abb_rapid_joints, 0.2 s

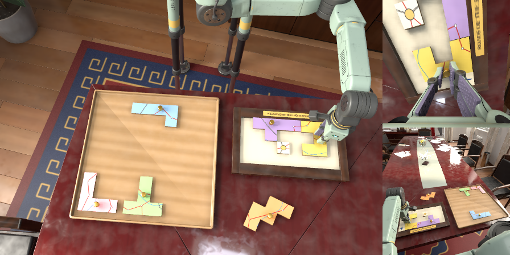R joints -95 94 85 99 86 94 101, 590 367 47, 0 0 -100, -96 28 0, 14. Torso joints 580. Base. Camera 958 -45 1050, -36 -1 -93, -3 100 0
MoveAbsJ [-95.0,93.8,85.4,99.4,85.6,94.0,101.4], vmax, fine, tool0;
g_MoveTo 13.5;
Set_torso [580.3];
Set_base [0.0,0.0,0.0];

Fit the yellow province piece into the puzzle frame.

MoveAbsJ [-95.2,93.7,85.6,99.7,85.8,93.8,101.3], vmax, fine, tool0;
g_MoveTo 7.8;
Set_base [-0.1,0.0,0.0];
